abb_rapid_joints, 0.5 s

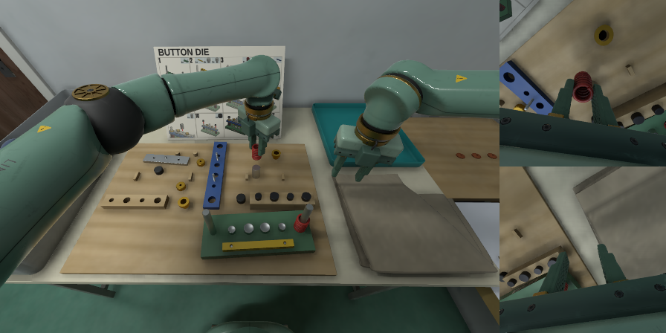R joints 118 51 -114 114 -111 90 -131, 461 -236 126, 0 0 -100, -26 -97 0, 44. L joints 98 -3 -95 53 122 -102 -140, 582 -23 93, 0 0 -100, -74 -67 0, 27. Torso joints 268. Base. Head 0 50. Camera 173 0 498, 64 0 -77, 0 -100 0
T_ROB_R: MoveAbsJ [118.3,50.6,-114.4,114.3,-110.5,90.4,-131.1], vmax, fine, tool0;
T_ROB_R: g_MoveTo 44.2;
T_ROB_L: MoveAbsJ [97.9,-2.6,-95.0,53.4,122.1,-101.7,-140.4], vmax, fine, tool0;
T_ROB_L: g_MoveTo 27.0;
Set_torso [267.6];
Set_base [0.0,0.0,0.0];
Set_head [-0.1,50.1];

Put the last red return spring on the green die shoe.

T_ROB_R: MoveAbsJ [118.2,50.6,-114.4,114.2,-110.6,90.2,-131.1], vmax, fine, tool0;
T_ROB_L: MoveAbsJ [113.2,17.5,-96.4,97.5,134.1,-103.8,-117.0], vmax, fine, tool0;
T_ROB_L: g_MoveTo 0.1;
Set_torso [268.5];
Set_head [-0.2,50.1];
